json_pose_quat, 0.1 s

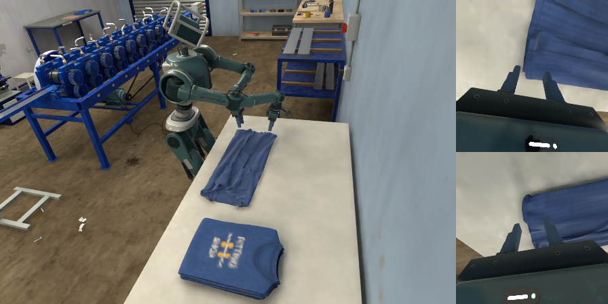R 510 43 865, -18 -3 -98, -7 -100 4, 46. L 314 56 865, 17 -6 -98, -7 -100 5, 46. Base. Camera 727 -1531 1817, -25 77 -58, 96 26 -7
{"right": {"position": [0.510, 0.043, 0.865], "rotation": [0.018, 0.995, -0.035, -0.090], "gripper": 0.046}, "left": {"position": [0.314, 0.056, 0.865], "rotation": [0.027, 0.995, -0.032, 0.087], "gripper": 0.046}, "base": [0.000, 0.000, 0.000]}

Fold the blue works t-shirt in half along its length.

{"right": {"position": [0.510, 0.043, 0.847], "rotation": [0.032, 0.995, -0.036, -0.091]}, "left": {"position": [0.313, 0.058, 0.846], "rotation": [0.041, 0.995, -0.031, 0.086]}}
